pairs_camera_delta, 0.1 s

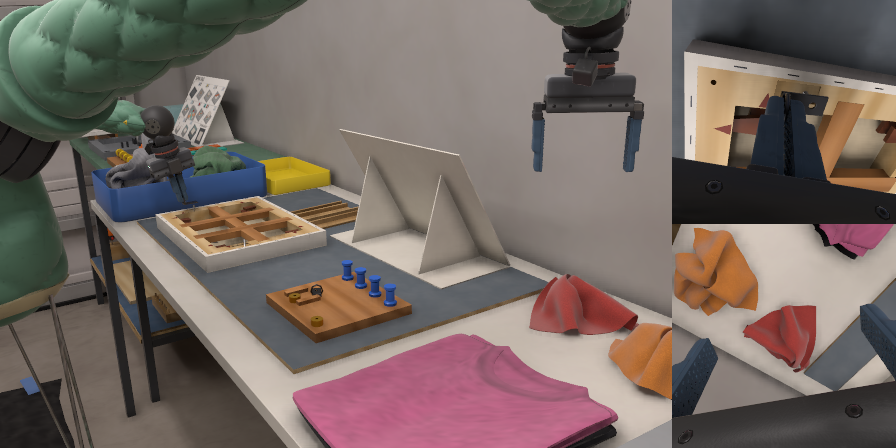R 348 -87 918, 4 95 31, -98 -2 20, 110. L -413 -73 1748, 22 89 39, 84 -38 40, 3. Base. Camera 530, -4 -95 -30

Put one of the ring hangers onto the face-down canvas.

R: position x=+0 y=+0 z=+0 | L: position x=+1 y=+4 z=+1 grip=-3 | base forward=+0 left=+0 turn_left=+0.0
